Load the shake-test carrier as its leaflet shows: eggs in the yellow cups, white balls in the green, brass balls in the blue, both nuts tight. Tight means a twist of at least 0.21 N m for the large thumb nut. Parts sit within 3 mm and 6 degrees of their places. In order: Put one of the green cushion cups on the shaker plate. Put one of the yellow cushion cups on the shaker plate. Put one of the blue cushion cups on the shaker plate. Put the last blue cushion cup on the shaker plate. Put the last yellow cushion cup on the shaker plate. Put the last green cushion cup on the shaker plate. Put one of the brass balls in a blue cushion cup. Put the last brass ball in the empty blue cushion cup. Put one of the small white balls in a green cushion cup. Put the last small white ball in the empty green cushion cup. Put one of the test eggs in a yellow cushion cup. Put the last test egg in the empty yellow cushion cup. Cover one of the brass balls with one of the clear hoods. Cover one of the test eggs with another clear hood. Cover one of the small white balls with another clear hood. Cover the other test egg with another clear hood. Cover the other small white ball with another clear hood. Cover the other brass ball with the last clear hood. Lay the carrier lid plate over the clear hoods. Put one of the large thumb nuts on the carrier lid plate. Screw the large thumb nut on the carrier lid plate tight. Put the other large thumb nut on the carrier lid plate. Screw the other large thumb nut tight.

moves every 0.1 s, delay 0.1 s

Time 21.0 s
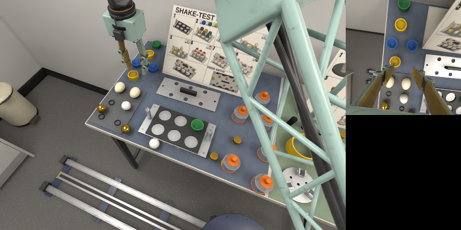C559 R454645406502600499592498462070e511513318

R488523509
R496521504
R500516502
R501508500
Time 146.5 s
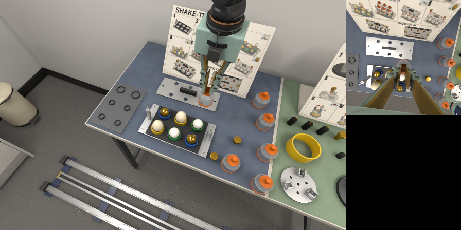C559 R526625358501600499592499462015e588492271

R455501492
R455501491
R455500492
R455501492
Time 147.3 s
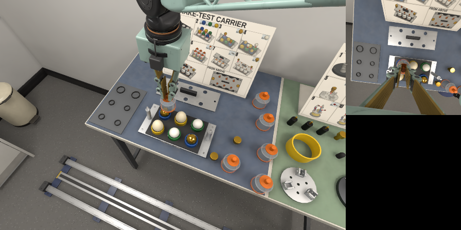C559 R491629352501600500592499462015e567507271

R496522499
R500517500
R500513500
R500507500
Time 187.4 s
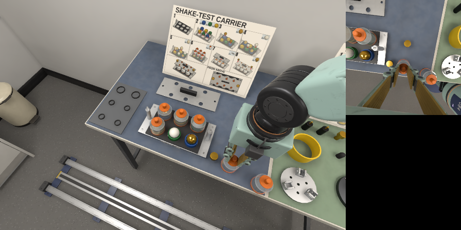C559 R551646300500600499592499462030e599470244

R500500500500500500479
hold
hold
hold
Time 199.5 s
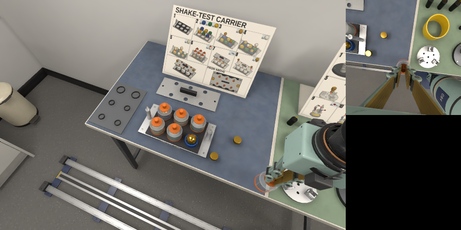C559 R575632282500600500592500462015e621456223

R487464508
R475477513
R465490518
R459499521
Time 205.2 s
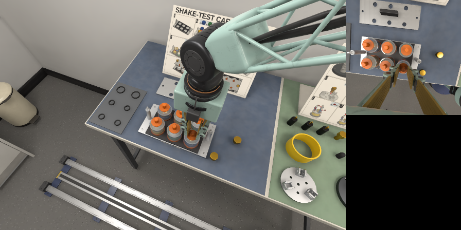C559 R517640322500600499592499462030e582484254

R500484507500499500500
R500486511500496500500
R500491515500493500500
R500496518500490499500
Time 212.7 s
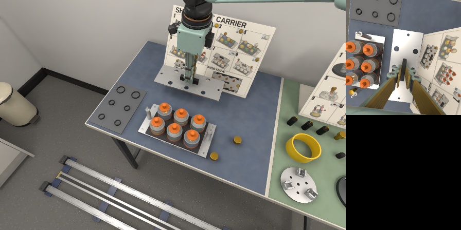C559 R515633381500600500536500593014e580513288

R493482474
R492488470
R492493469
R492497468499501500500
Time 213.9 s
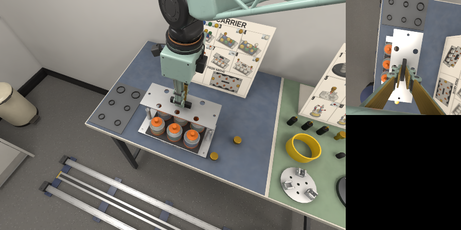C559 R505629343501600501537499593014e577493263

R496505484
R497507488
R498507493
R499505497
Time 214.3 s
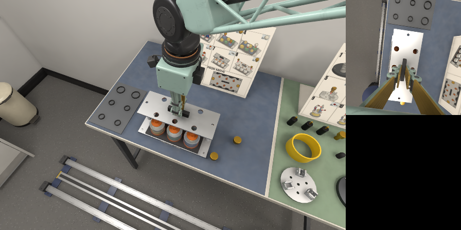C559 R504632338501600501537499593014e575493261

hold
R500500499
hold
hold
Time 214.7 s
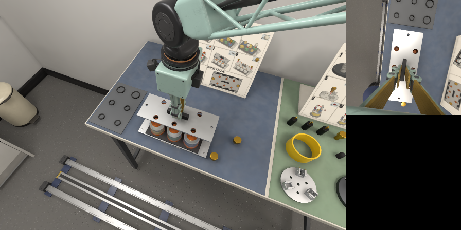C559 R503633337501600500537500593014e575493262

hold
R500499500
R500501500499501500500
R500502500
R500502500
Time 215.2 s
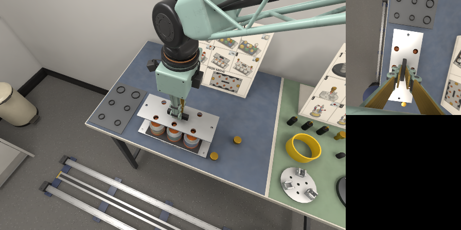C559 R503634337501600499538500592014e575494262

R500501499
R500501499
R500501500
R500500500
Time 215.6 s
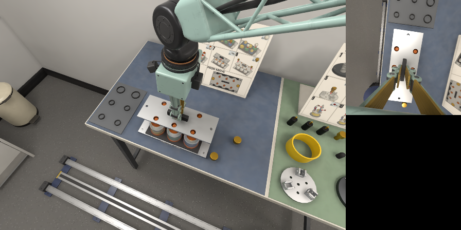C559 R503635337501600499538500592014e575494262

R500500500
R500500500
R500500500
R500500500
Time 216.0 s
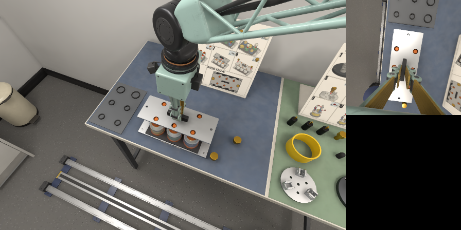C559 R503636337501600499538500592014e574494263

R500500500
R500500500
R500500500
R500500500
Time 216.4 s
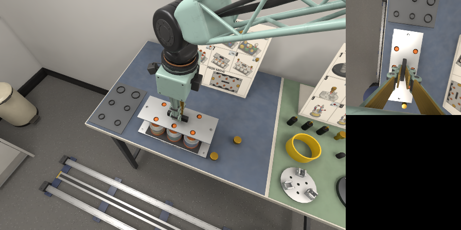C559 R503636337501600499538500592014e574495263

R500501500
R500501499
R500501499
R500501500
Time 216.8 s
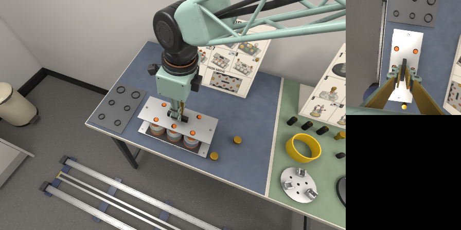C559 R503638337501600499538500593014e574495263

R501501500
R501502500
R500501500
R500501500
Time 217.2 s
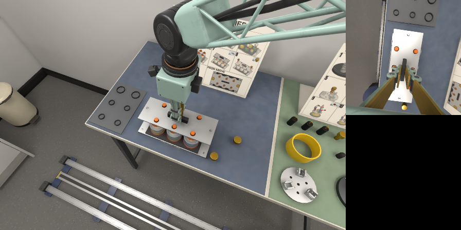C559 R503639337501600499538500592014e574495263

hold
R500500500
hold
R500500500
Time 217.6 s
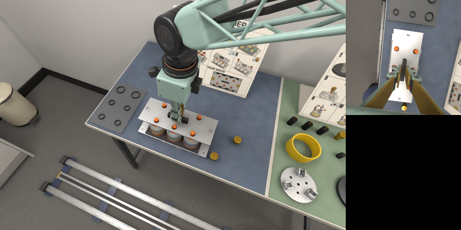C559 R503639337501600499538500592014e574496264

hold
R500500500
hold
R500501500
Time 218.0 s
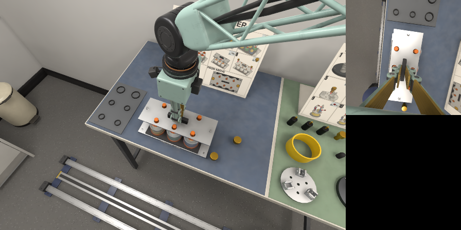C559 R503640337500600499538500592014e574496264

R500499500
hold
hold
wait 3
R500500500500500500514
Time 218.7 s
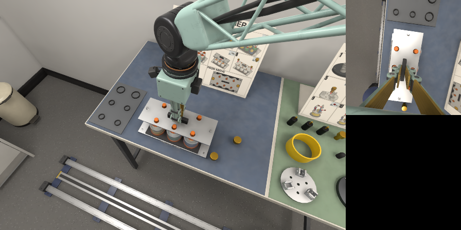C559 R503640337500600499538500592014e574496264

R500500500500500500507
hold
hold
hold
hold
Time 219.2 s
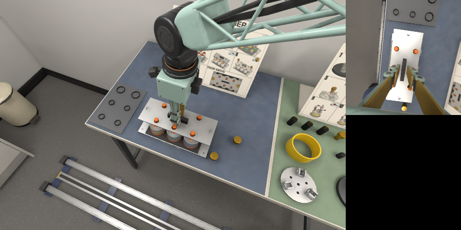C559 R503640337500600499538500592028e574496264

hold
hold
R500499500
R500497500
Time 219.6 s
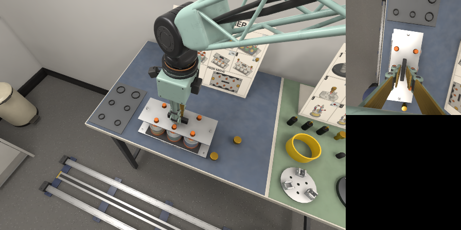C559 R503640337501600499538500592021e574496264

R500494500
R500491499
R500487499
R500483499
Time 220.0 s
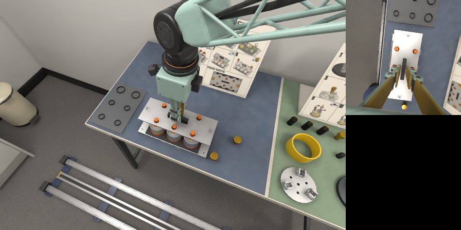C559 R503635337500600500538500592021e575494262

R500484500
R500492500500500500500
hold
hold
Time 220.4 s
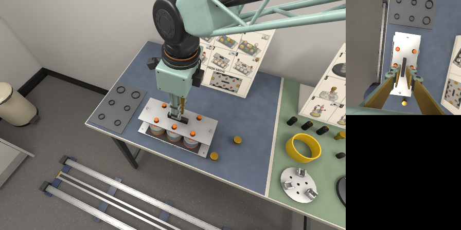C559 R503632337500600500538500592021e576492261

R500500500
R501496499
R502489498
R508485493500500500525
R518486485
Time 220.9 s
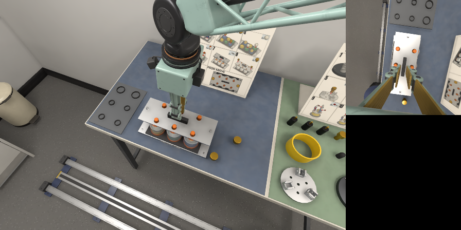C559 R504629336500600500538500592021e577490259

R526490478
R529494474
R529498474
R529500474
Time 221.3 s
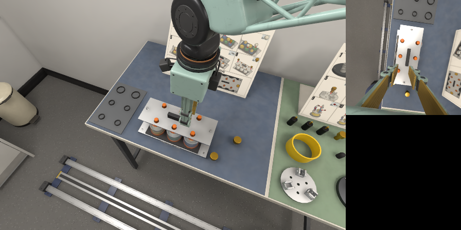C559 R515625326499600501538500592046e586480251

R529499475
R529499475
R529499475
R529501475
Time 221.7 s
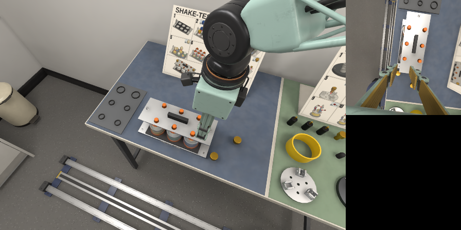C559 R527625315499600501538500592046e595472243

R526507477
R521518482
R513528488
R506535495
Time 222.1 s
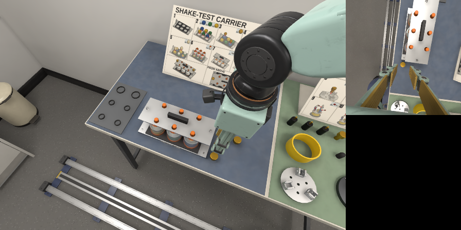C559 R538632306499600500538500592046e598469241

R500536500
R498534503
R498528503
R499522502
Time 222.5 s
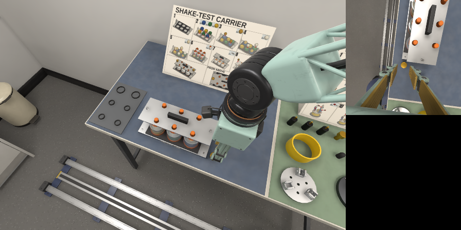C559 R537647306501600499538501592046e591476248

R500514501
hold
hold
hold
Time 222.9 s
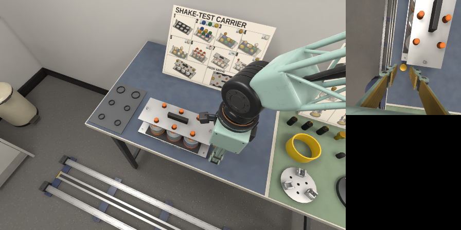C559 R537650307501600499538500592046e590477250

hold
hold
R500504500
R500508500501500500497
R500512500
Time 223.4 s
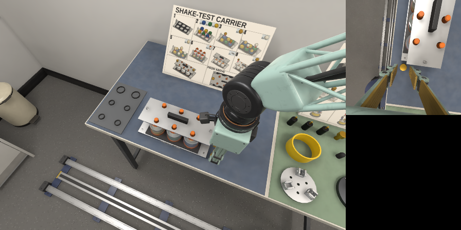C559 R537651307500600500538500592046e589478250

R500512499500500500496
R500514500500500500500
R500514500
R500512500
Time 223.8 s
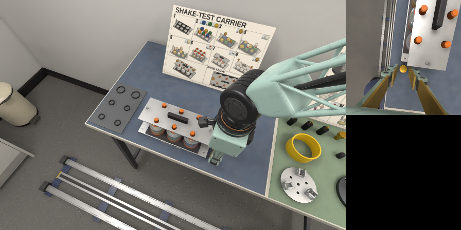C559 R537657307501600500538500592040e586481253

R500509500
hold
hold
hold
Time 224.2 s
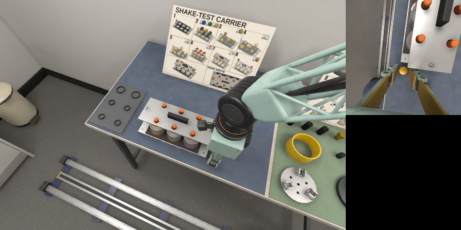C559 R537660307501600500538500592040e586482254

R500500500500500500460
hold
hold
hold
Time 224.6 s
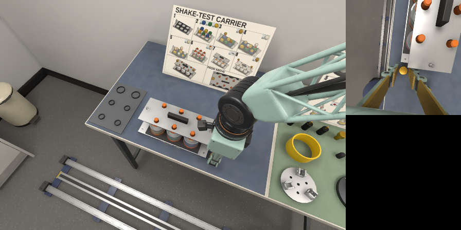C559 R537660307501600500538500592029e586482254

hold
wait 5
R500496500
R500491500
R500483499
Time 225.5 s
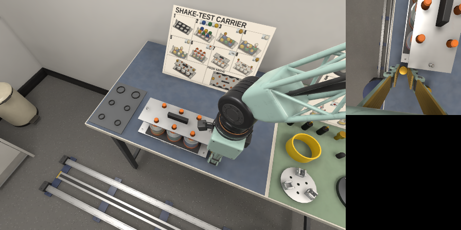C559 R537658306501600500538500592028e586481253

R500477500
R500471500
R500470500500500500500
R500477500
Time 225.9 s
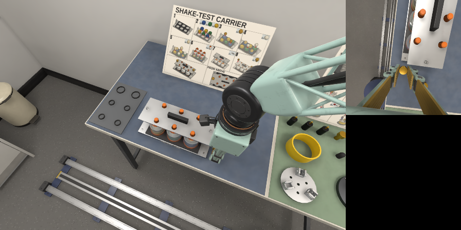C559 R537647306500600501538499592028e591475247

R500487501
R499493500
R500493500500498500500
R500492500500495500500
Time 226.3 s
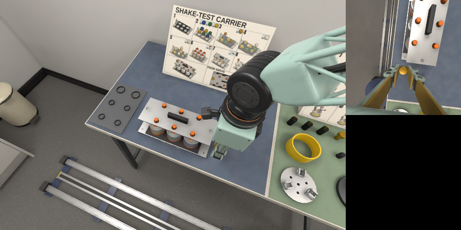C559 R537643306500600501538499593028e593473245

R500492500500492500500
R500492500500489499500
R500492500500488499500
R500491500500487500500
